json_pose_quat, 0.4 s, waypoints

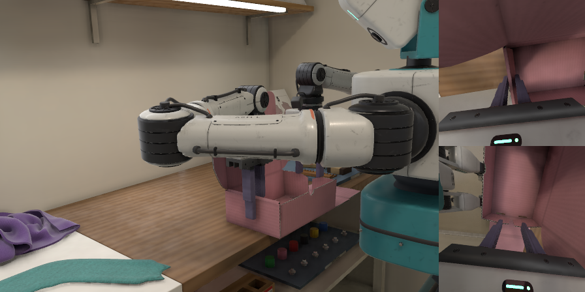R 371 -129 88, 1 0 -100, 100 -2 1, 53. L 371 117 46, 0 -1 -100, -2 -100 1, 19. Base. Camera -168 806 380, 67 -72 -20, -74 -67 -4
{"right": {"position": [0.371, -0.129, 0.088], "rotation": [0.003, 0.716, 0.699, 0.004], "gripper": 0.053}, "left": {"position": [0.371, 0.117, 0.046], "rotation": [0.004, 1.000, -0.012, 0.000], "gripper": 0.019}, "base": [0.000, 0.000, 0.000]}

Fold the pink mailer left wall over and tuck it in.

{"right": {"position": [0.371, -0.129, 0.084], "rotation": [0.001, 0.715, 0.699, 0.002]}, "left": {"position": [0.372, 0.121, 0.043], "gripper": 0.005}}
